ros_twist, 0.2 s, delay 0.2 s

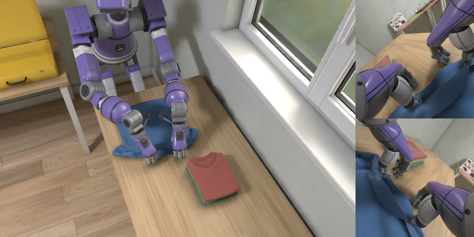R 687 -66 816, -7 -2 -100, 96 26 -7, 27, tips 15 26 124, 21 69 125, 4 67 125, -13 68 121. L 713 62 816, -4 1 -100, -96 29 4, 25, tips 15 -27 125, 21 -69 126, 4 -66 126, -13 -68 121. Base. Camera 1406 -272 2013, -57 27 -77, 39 92 3

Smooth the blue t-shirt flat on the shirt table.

right_twist: {linear: {x: -0.015, y: -0.003, z: -0.001}, angular: {x: 0.00, y: 0.00, z: 0.00}}
right_gripper: {position: 0.013}
right_thumb: {thumb_x: -0.004, thumb_y: 0.014, thumb_z: 0.000}
right_index: {index_x: 0.000, index_y: -0.017, index_z: 0.000}
right_middle: {middle_x: 0.000, middle_y: -0.017, middle_z: 0.000}
right_ring: {ring_x: 0.000, ring_y: -0.013, ring_z: 0.000}
left_twist: {linear: {x: -0.014, y: 0.004, z: 0.001}, angular: {x: 0.00, y: 0.00, z: 0.00}}
left_gripper: {position: 0.007}
left_thumb: {thumb_x: 0.000, thumb_y: -0.016, thumb_z: 0.000}
left_index: {index_x: 0.000, index_y: 0.021, index_z: 0.001}
left_middle: {middle_x: 0.000, middle_y: 0.020, middle_z: 0.000}
left_ring: {ring_x: 0.000, ring_y: 0.013, ring_z: 0.000}
cmd_vel: {linear: {x: 0.000, y: 0.000}, angular: {z: 0.00}}
